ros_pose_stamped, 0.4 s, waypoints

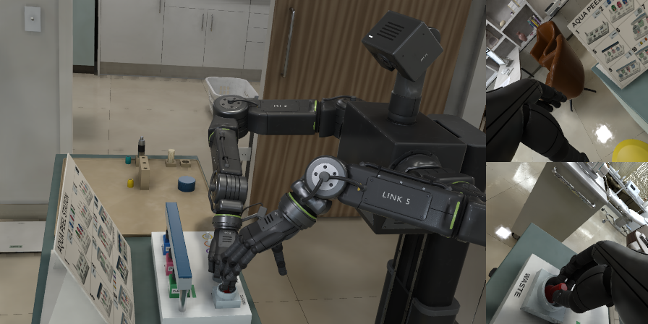R 427 88 85, 0 0 -100, 20 98 0, 6, tips 13 30 105, 20 48 105, 6 48 105, -8 36 48, -18 34 44. L 453 344 289, 0 0 -100, -100 0 0, 81, tips 13 10 103, 18 -89 104, 3 -90 105, -11 -90 102, -24 -88 86. Base. Camera 709 1143 836, -24 -89 -39, -97 21 11
right_pose: {position: {x: 0.4265, y: 0.0883, z: 0.0855}, orientation: {x: -0.098, y: -0.995, z: 0.002, w: 0.001}}
right_gripper: {position: 0.0056}
right_thumb: {thumb_x: 0.0133, thumb_y: 0.0300, thumb_z: 0.1046}
right_index: {index_x: 0.0201, index_y: 0.0481, index_z: 0.1050}
right_middle: {middle_x: 0.0055, middle_y: 0.0481, middle_z: 0.1050}
right_ring: {ring_x: -0.0081, ring_y: 0.0356, ring_z: 0.0483}
right_little: {little_x: -0.0182, little_y: 0.0344, little_z: 0.0443}
left_pose: {position: {x: 0.4533, y: 0.3443, z: 0.2894}, orientation: {x: 0.707, y: -0.707, z: 0.000, w: 0.001}}
left_gripper: {position: 0.0806}
left_thumb: {thumb_x: 0.0126, thumb_y: 0.0103, thumb_z: 0.1033}
left_index: {index_x: 0.0177, index_y: -0.0890, index_z: 0.1043}
left_middle: {middle_x: 0.0033, middle_y: -0.0895, middle_z: 0.1053}
left_ring: {ring_x: -0.0106, ring_y: -0.0901, ring_z: 0.1021}
left_little: {little_x: -0.0237, little_y: -0.0879, little_z: 0.0857}
base: {forward: 0.0000, left: 0.0000, turn_left: 0.000}

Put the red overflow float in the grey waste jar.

right_pose: {position: {x: 0.4267, y: 0.0881, z: 0.0921}, orientation: {x: -0.098, y: -0.995, z: 0.002, w: 0.001}}
right_gripper: {position: 0.0091}
right_thumb: {thumb_x: 0.0134, thumb_y: 0.0277, thumb_z: 0.1049}
right_index: {index_x: 0.0201, index_y: 0.0494, index_z: 0.1051}
right_middle: {middle_x: 0.0056, middle_y: 0.0492, middle_z: 0.1051}
right_ring: {ring_x: -0.0082, ring_y: 0.0348, ring_z: 0.0489}
right_little: {little_x: -0.0180, little_y: 0.0344, little_z: 0.0443}
left_pose: {position: {x: 0.4532, y: 0.3442, z: 0.2894}, orientation: {x: 0.707, y: -0.707, z: 0.000, w: 0.001}}
base: {forward: 0.0001, left: 0.0000, turn_left: 0.000}
